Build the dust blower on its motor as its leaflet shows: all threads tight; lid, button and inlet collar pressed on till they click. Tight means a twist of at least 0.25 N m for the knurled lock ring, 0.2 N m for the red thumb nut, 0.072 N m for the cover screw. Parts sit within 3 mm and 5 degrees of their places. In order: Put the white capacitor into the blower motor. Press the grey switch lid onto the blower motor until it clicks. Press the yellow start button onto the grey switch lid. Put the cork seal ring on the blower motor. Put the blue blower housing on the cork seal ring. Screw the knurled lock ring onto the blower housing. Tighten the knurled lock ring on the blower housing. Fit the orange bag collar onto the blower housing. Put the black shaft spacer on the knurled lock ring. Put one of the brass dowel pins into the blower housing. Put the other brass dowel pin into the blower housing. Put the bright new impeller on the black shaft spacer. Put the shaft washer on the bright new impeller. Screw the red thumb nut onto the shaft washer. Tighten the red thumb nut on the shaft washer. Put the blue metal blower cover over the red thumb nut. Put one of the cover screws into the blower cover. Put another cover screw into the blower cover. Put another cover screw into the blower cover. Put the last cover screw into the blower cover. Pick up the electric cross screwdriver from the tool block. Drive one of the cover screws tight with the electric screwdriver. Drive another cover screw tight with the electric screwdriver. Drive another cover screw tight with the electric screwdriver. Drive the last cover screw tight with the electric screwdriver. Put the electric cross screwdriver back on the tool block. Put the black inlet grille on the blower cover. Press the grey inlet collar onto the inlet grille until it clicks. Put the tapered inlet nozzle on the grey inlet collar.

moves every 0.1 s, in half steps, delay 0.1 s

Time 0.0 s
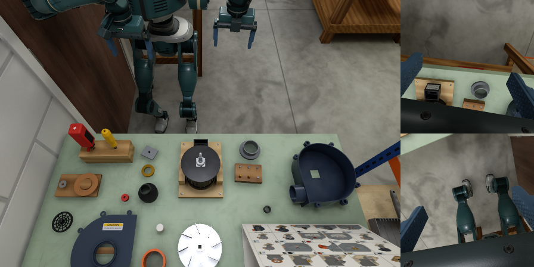C560 R444631394499600499401499512110e377600420 L530638419500600502599500487110e571581480

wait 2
L500502496497502499500
L504504489496504500500
L506508484493506499500
L509510478488508497500
L509512472483510497500
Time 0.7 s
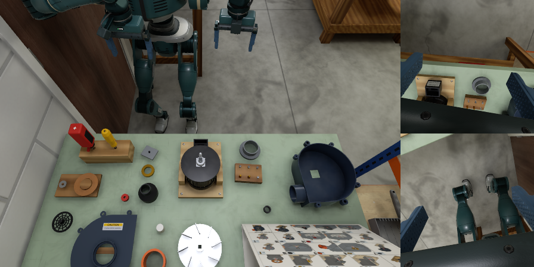C560 R444631394499600499401499512110e377600420 L531640416501600497599498483110e572582479

L510514464481514498500
L510516460480518496500
L511514453475520494500
L508512447472524493500
L507510444469528490500
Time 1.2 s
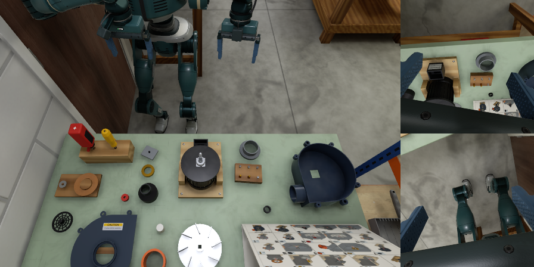C560 R444631394499600499401499512110e377600420 L534644405503597477594490469110e575587479

L502508439464530490500
L498502435462534489500
L492494431457540485500
L483482426454544482500
L476470425449548480500e510538493
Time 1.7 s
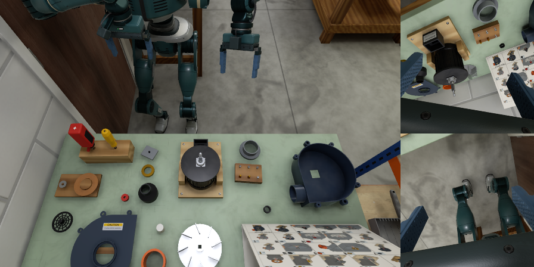C560 R444631394499600499401499512110e377600420 L533644387500582443577464447110e578595477

L468456427442552476500e511542495
L457438432436558468500e510542493
L448424441429560463500e508538494
L439412456424562456500e506536495
L433406474422562451500e503528492
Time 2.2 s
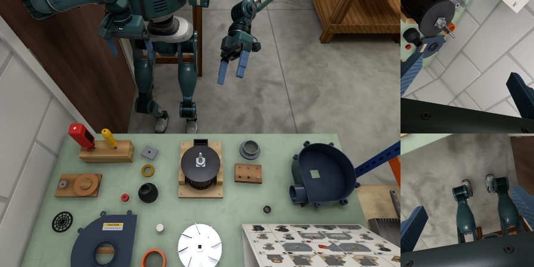C560 R444631394499600499401499512110e377600420 L522629368477541412530416454110e580606475

L429410494417560446500e502526490
L425420513415558443500e504530489
L421432535415556441500
L420450551414554439500
L422474563413554437500
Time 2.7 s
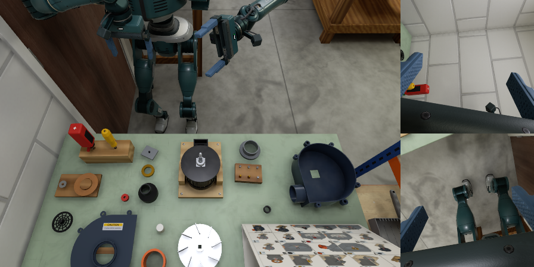C560 R444631394499600499401499512110e377600420 L501606371436495424471410531110e581614472

L426498573413554437500
L434522580413554437500
L446544583413554437500
L459564581415556436500
Re501500502 L474582576417560435500e494508469
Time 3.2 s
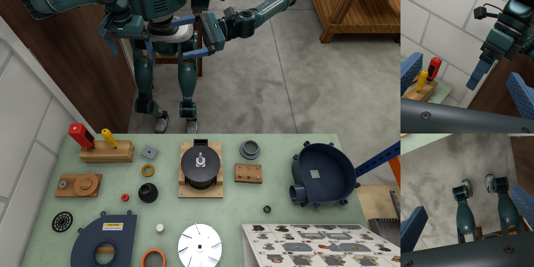C560 R444631394499600499401499512110e377600420 L482611393404501473473490596110e580619467

L492594563422560437500e494504469
Re500502500 L508606558420566434500e491498467
L526602541431562438500e494498468
L542590522438558443500e493496470
Re500500500 L551582509445554444500e492492473
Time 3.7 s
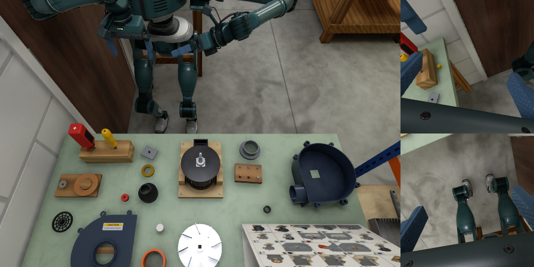C560 R444631394499600499401499512110e377600420 L484638408415551510541553574110e579620459

L557568500453550447500e491490476
Re500502500 L563556493460548448500e491488476
L566544485468544451500e490484478
L566532480472538454500
L561522480478534457500
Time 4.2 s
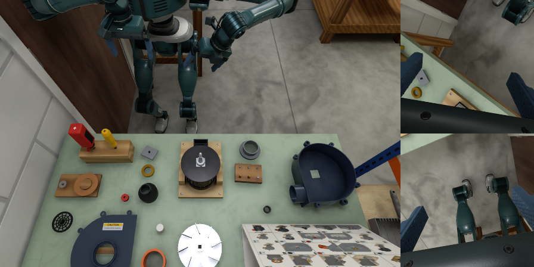C560 R444631394499600499401499512110e377600420 L501654406456589513589541521110e576617453

L558514482482530462500
L552506480484526466500e496488491
L547502482488520470500e497486493
L540498486493516475500e497490493
L530498488494514478500e497490493
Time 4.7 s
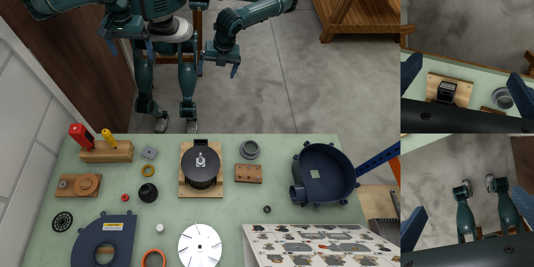C560 R444631394499600499401499512110e377600420 L517656401492600504599508492110e575614449

L521498492495510485500
L514498496498504492500
L507498497498502496500
L502500499
L498500501500500500500
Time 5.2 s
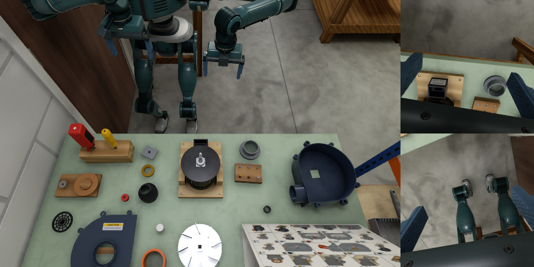C560 R444631394499600499401499512110e377600420 L521656399500600502599500486110e574613448

hold
L500500500
B501501500
B504504501
B508509502
B513513503
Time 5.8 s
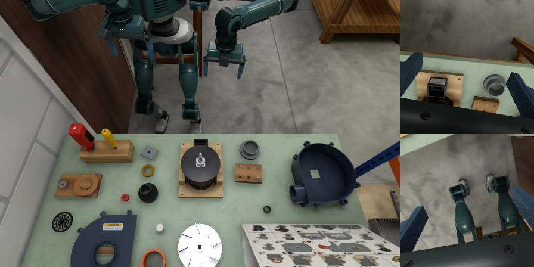C560 R445631393499600499401499511110e378600419 L522655398500600502599500487110e575613448

B517517503
B520520504
B523524505
B526527505
B529530506
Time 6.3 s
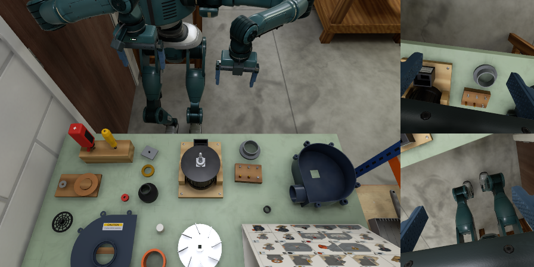C560 R457631381499600499400499510110e388600407 L533655387500600502599500488110e585613439

B531533507
B533534507
B534536507
B535536507
B536537507
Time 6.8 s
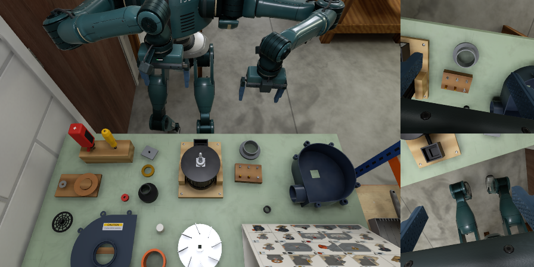C560 R477631361499600499400499507110e407600386 L553656369500600502600500491110e602613423

B536537507
B535537507
B534536507
B533534507
B531532507
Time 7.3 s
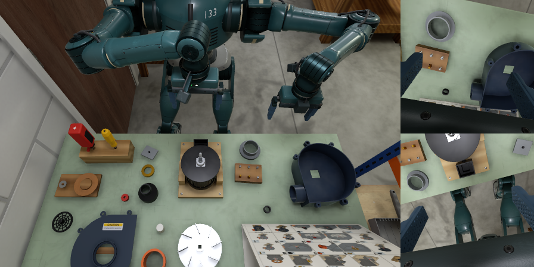C560 R499631340499600499400499505110e428600363 L575656351500600502600500494110e623613405

B529530506
B526528506
B523524505
B520521504
B517517503
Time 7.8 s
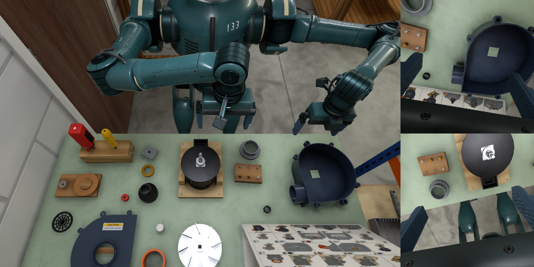C560 R516631325499600499400499502110e446600345 L592656337500600502600500496110e639613392

B513513503
B509509502
B505505501
hold
hold
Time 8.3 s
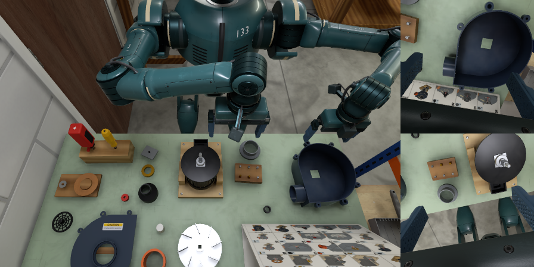C560 R522631319499600499400499502110e453600338 L598656332500600502600500497110e646613386

hold
hold
hold
R500504500 L500504500
R500516500e500516500 L500516500e500516500
R500528500e500530500 L500528500e500530500
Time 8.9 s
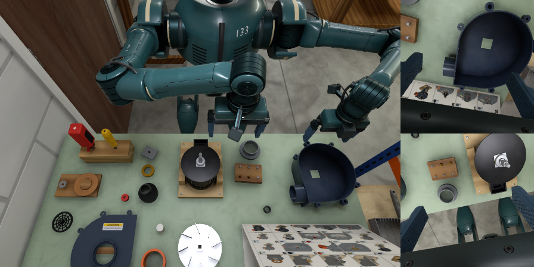C560 R522631320499600499400499502110e453600338 L597656332500600502600500497110e646613386

R500530500e500532500 L500530500e500534500
R500520500e500522500 L500520500e500522500
hold
R500502500 L500502500
hold
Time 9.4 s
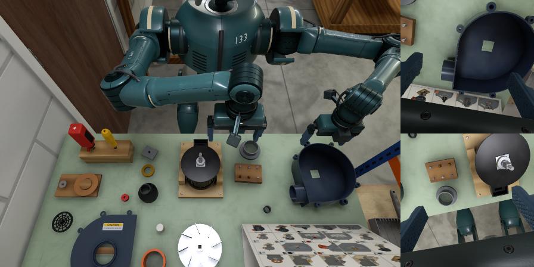C560 R522637320499600499400499502110e453607338 L597662332500600502600500497110e646619386

hold
L500500500
R496502497500500500460
R492508493500500500460e490498502
R482520486498500501460e478496504
R470532474496500500460e466486507
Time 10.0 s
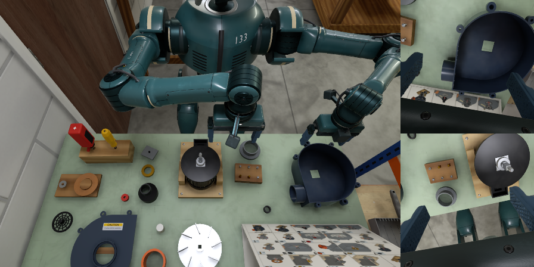C560 R521638319499600499400499502100e452607338 L597662332500600502600500497110e646619386

R456544463496500500460e453492509
R446556455496500500460e447518505
R438566448496500500500e448534502
R432566446496500500500
R429566443494500501500
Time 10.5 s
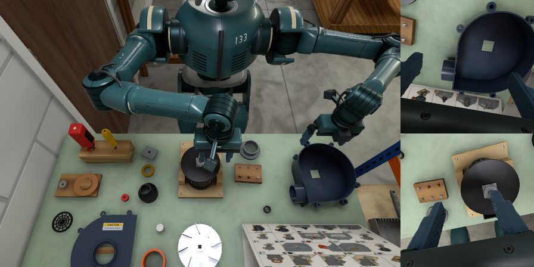C560 R509651308499600495400499502055e440609340 L597662332500600502600500497110e646619386

R431570442493498499500
R434572445493500499500
R431570446494500501500
R429568447494500501500
R430566445494500501500
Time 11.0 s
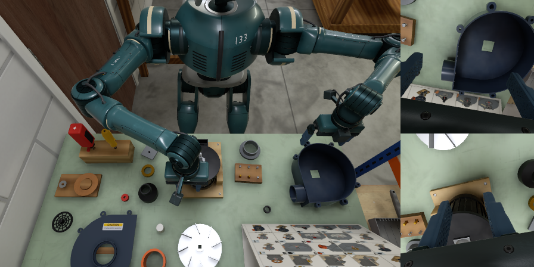C560 R489671293499599490400499501042e427620342 L597662332500600502600500497110e646619386

R431568442494500501500
R436572444494500501500
R441570450494500501500
R452560459494500501500
R465548468496500500500
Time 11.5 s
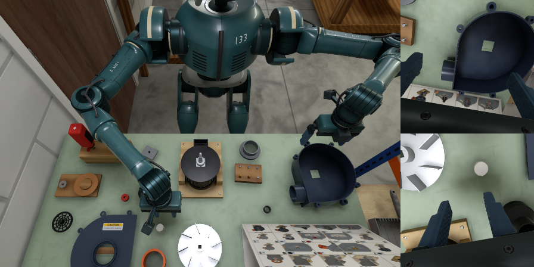C560 R471690278499599485400499501042e422629345 L597662332500600502600500497110e646619386

R476538478
R487526486497500499500
R494514496
R497506499
hold
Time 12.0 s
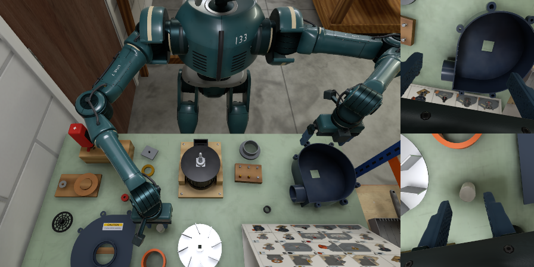C560 R465699273499598482400499501042e423634345 L597662332500600502600500497110e646619386

hold
R501500502
hold
R500502500
R499508498
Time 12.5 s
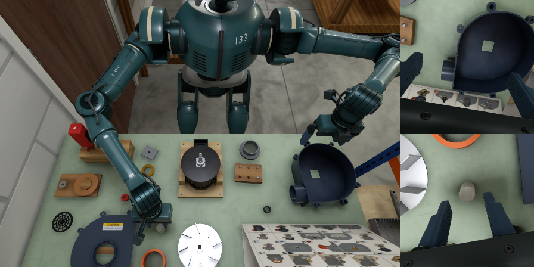C560 R465700273499598482400499501042e423634345 L597662332500600502600500497110e646619386

R502516499
R502524499
R501528497
R501528497
R502528499
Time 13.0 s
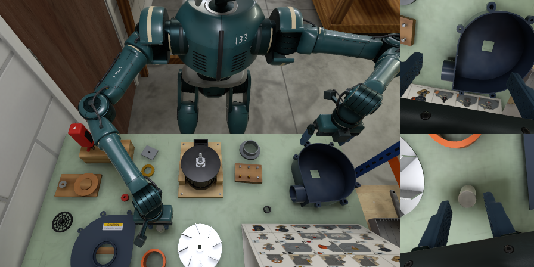C560 R465705272499598482400499501042e424636345 L597662332500600502600500497110e646619386

R502522499
R502514499
hold
hold
hold
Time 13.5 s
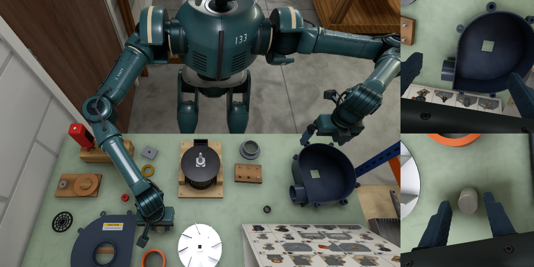C560 R465709272499598482400499501042e425639344 L597662332500600502600500497110e646619386

R500500500500500500470
hold
hold
hold
hold
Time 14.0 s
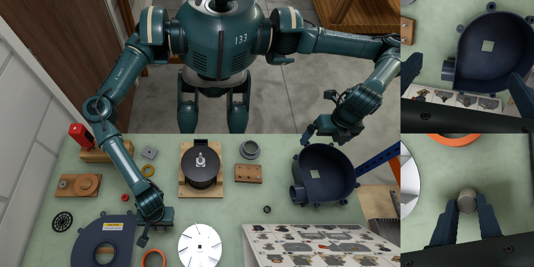C560 R465709272499598482400499501024e425639344 L597662332500600502600500497110e646619386

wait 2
R498498501
R497496499
R498494496
R498488501
R498482510
R496474524
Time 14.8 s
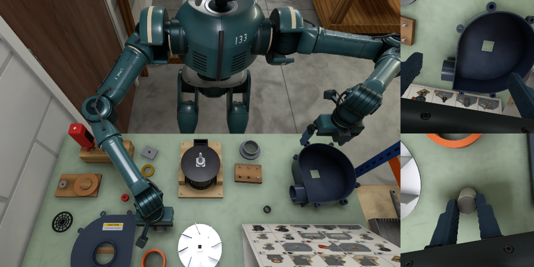C560 R465708272499598482400499501023e425638344 L597662332500600502600500497110e646619386

R496464544
R494454562
R493442579
R494436591e438464542
R498436598e446462541
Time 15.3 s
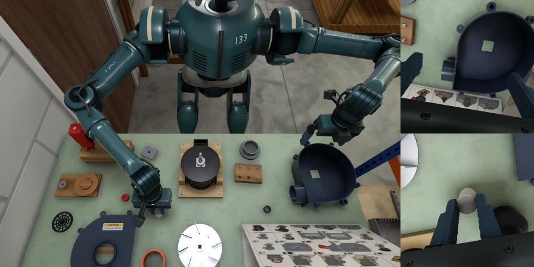C560 R463697286499598481400499501023e412632351 L597662332500600502600500497110e646619386

R504444602
R512450605
R522452602
R533454599
R547456595
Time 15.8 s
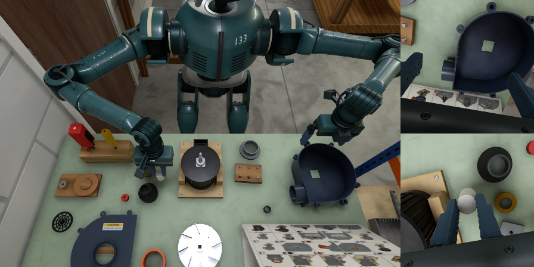C560 R466681313499598481400500501023e400625362 L597662332500600502600500497110e646620386

R561460586
R571470581
R576488572e554480450
R576510564
R570532555
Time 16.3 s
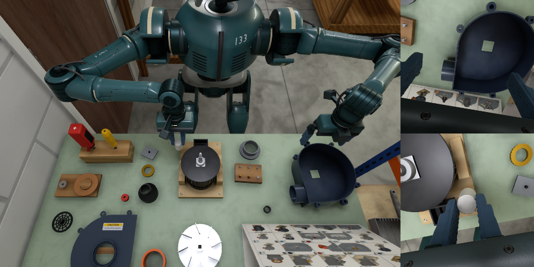C560 R483673337499598481400499501023e408619355 L597662332500600502600500497110e646619386

R562552548
R550564536
R536564525
R523550516
R513532509
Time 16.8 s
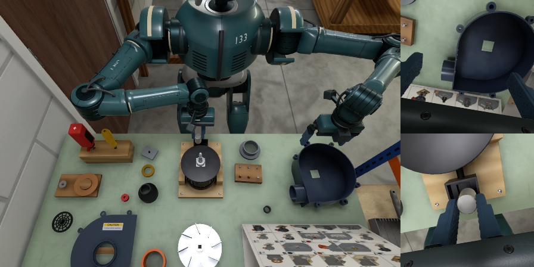C560 R498686348499598482400499501023e425626343 L597662332500600502600500497110e646619386

R504518503
R499508498
hold
R500500500
hold
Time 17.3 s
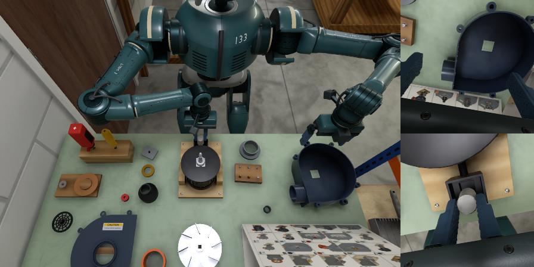C560 R500691349499598482400499501023e427630342 L597662332500600502600500497110e646619386

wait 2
R501502497
R502504495
R502506495500498500500
R501508497
R500510500
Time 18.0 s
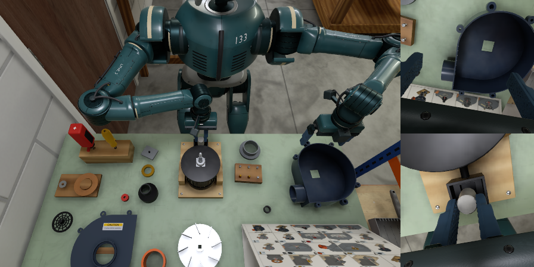C560 R500692348499598482400499500023e427630342 L597662332500600502600500497110e646619386

R500510500
R502510499
R501510497
R499508498
R497508499
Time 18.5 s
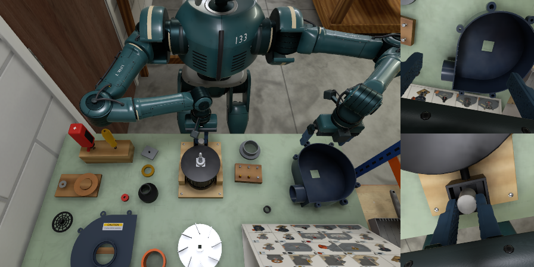C560 R500695348499598482400499500023e427632342 L597662332500600502600500497110e646619386

R498512501
R500512500
R500512500
R500510500
R500508500
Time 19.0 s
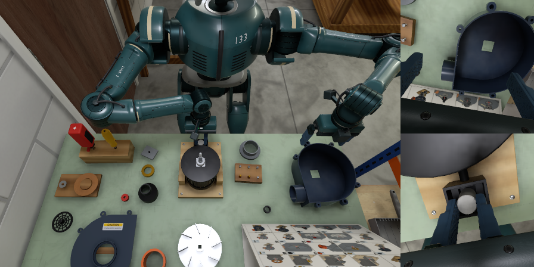C560 R500698348499598482400499500023e427633343 L597662332500600502600500497110e646619386

R500506500
R500504500
R500504500
R500504500
R500504500
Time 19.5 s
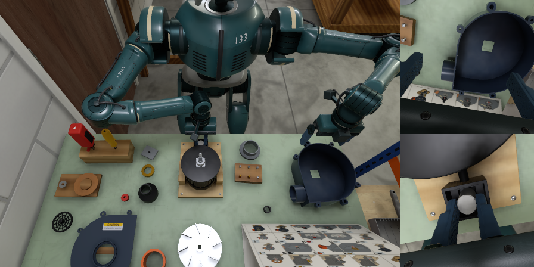C560 R500700348499598482400499500023e427634343 L597662332500600502600500497110e646619386

R502504499
R500504500
R500506500
R498510501
R498510501
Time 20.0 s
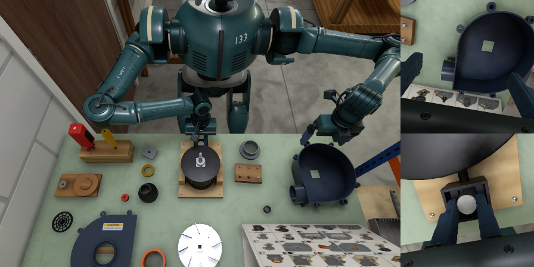C560 R500701348499598482400499500023e427635343 L597662332500600502600500497110e646619386

R499510498
R499510498
R499510498
R499508498
hold
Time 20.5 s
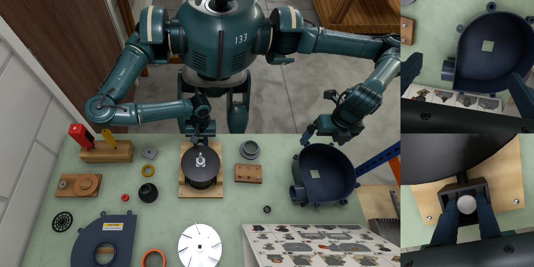C560 R500704348499598482400499500023e427637343 L597662332500600502600500497110e646619386

R500500500
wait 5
R500500500500500500515
R500500500500500500505
hold
hold
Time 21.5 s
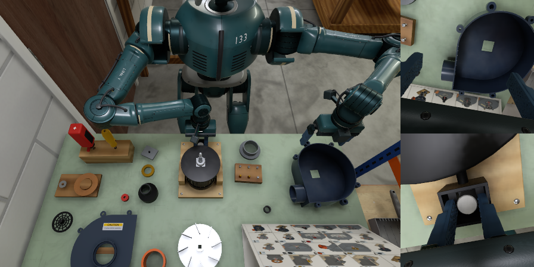C560 R500704348499598482400499500028e427637343 L597662332500600502600500497110e646619386

R500498500
R500494500
R498484501
R499474503
R500462500
R499450494
